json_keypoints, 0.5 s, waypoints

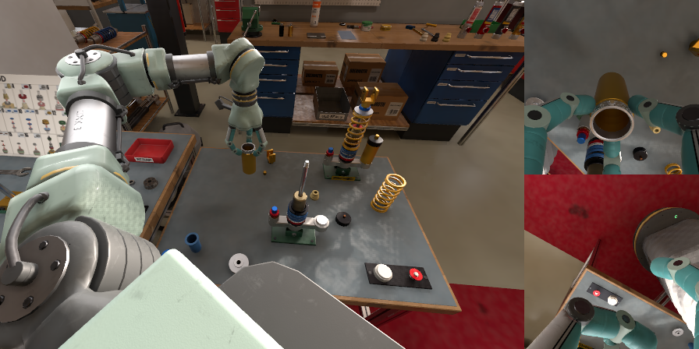R 336 -380 1129, 0 0 -100, -58 82 0, 71, tips 0 29 103, 44 25 147, -44 26 146. L 457 387 964, 0 0 -100, 84 54 0, 38, tips 0 27 146, 23 -13 146, -25 -14 146. Base. Head 38 46. Camera 89 49 1370, 55 42 -72, 61 -79 0
{"right": {"points": [336.0, -379.8, 1249.1, 362.1, -417.5, 1129.2, 309.7, -343.0, 1129.0], "thumb": [0.0, 28.5, 102.6], "index": [44.1, 25.1, 146.6], "middle": [-44.4, 25.7, 146.4]}, "left": {"points": [457.1, 387.0, 1083.7, 481.4, 402.8, 963.7, 432.4, 371.4, 963.7], "thumb": [0.0, 26.8, 145.8], "index": [22.8, -13.3, 145.7], "middle": [-24.5, -13.8, 145.7]}, "base": [0.0, 0.0, 0.000], "head": [0.656, 0.802]}

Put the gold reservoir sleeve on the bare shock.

{"right": {"points": [335.8, -380.3, 1249.0, 362.0, -418.0, 1129.1, 309.5, -343.4, 1128.9], "thumb": [0.0, 28.6, 102.5], "index": [44.7, 25.7, 146.4], "middle": [-44.8, 25.7, 146.3]}, "left": {"points": [522.9, 235.8, 1175.7, 541.2, 247.5, 1055.7, 504.7, 224.0, 1055.7], "thumb": [0.0, 14.9, 141.0], "index": [8.2, -4.8, 139.0], "middle": [-10.0, -5.6, 138.9]}}
